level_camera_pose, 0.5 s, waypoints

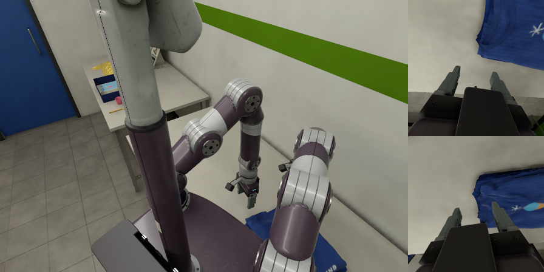R 351 822 674, -3 100 9, 37 10 -92, 72. L 133 834 617, 0 100 0, 38 0 -92, 71. Base. Camera 1034, -3 63 78, 100 5 0
R588705418497600509537510408072 L533709404500600500538500408071 B500500500

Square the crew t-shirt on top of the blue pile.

R583691400501600506539506408094 L529704403500600500543500409094
